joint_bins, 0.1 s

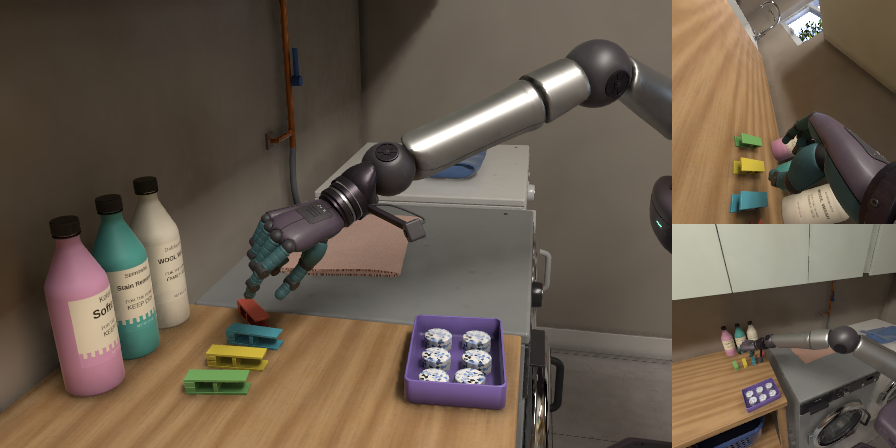R joints -44 68 -14 40 70 14 -87, 703 563 109, 53 20 -82, 31 86 40, 29, tips 15 16 124, 15 77 125, 7 44 74, -10 40 66, -21 39 59. Torso joints 674. Camera 379 1281 474, 28 -90 -33, -96 -28 -5

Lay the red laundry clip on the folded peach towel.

126 133 111 125 117 132 145 78 128 128 128 128 128 128 128 128 128 128 128 128 128 128 128 128
